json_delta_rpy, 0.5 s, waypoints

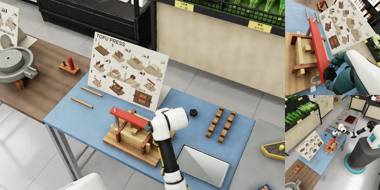R 508 -275 168, 0 0 -100, 99 14 0, 32, tips 14 23 124, 24 70 125, 6 69 124, -10 40 63, -21 40 57. Base. Camera -188 -115 1228, 64 -8 -76, -18 -98 -4

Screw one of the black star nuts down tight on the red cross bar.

{"arm": {"position": {"x": 1.1, "y": 1.0, "z": 0.9}, "rotation": {"roll": 0.0, "pitch": 0.0, "yaw": -32.6}, "grip": 0.16, "thumb": {"thumb_x": 6.2, "thumb_y": 35.8, "thumb_z": -13.1}, "index": {"index_x": -2.0, "index_y": -19.2, "index_z": -4.9}, "middle": {"middle_x": -0.4, "middle_y": -14.9, "middle_z": -4.7}, "ring": {"ring_x": 0.1, "ring_y": 0.4, "ring_z": -5.1}, "little": {"little_x": -0.1, "little_y": 0.1, "little_z": -2.9}}, "base": {"forward": 0.3, "left": 0.0, "turn_left": 0.0}}
